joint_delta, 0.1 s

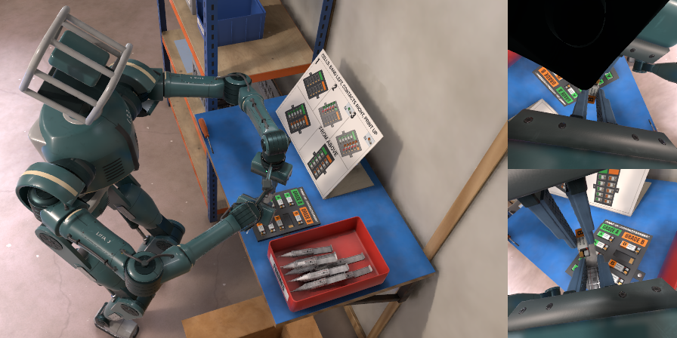R joints 85 20 -95 82 -70 38 -32, 525 94 91, 11 75 -66, 99 -15 0, 20. L joints 85 27 -74 82 83 -103 -42, 524 127 130, 0 1 -100, -99 11 0, 15. Torso joints 369. Base. Camera 705 -771 1378, -16 60 -79, 94 32 6

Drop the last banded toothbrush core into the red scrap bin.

R515519487498481481549480 L503496502492500497514485 B500500500
